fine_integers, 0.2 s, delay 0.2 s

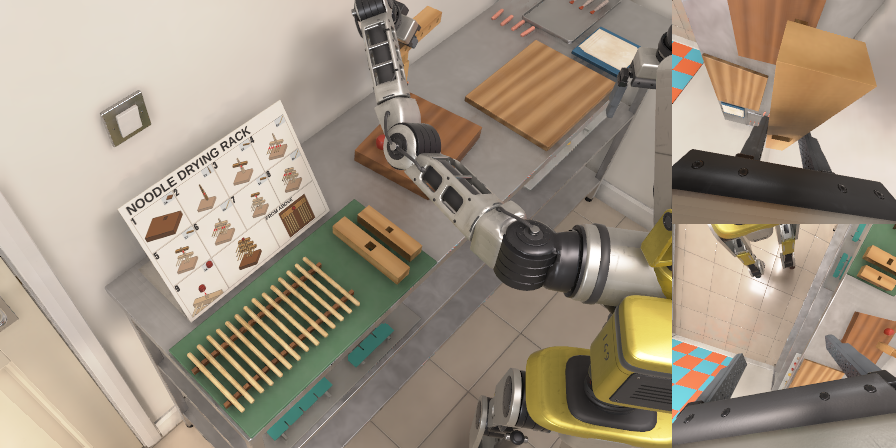R 340 29 445, 0 0 -100, 0 100 0, 110. L 623 477 328, 57 -29 -77, 45 90 0, 40. Base. Camera -570 426 1253, 58 10 -81, 17 -99 0
34036,2856,44477,2,-31415,-10,11000,62252,47678,32786,5624,23944,-2051,3987,0,0,0

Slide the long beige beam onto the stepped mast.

34009,2876,44485,1,-31418,-7,11000,61970,47791,29442,5383,23549,-2121,2946,-2,3,2
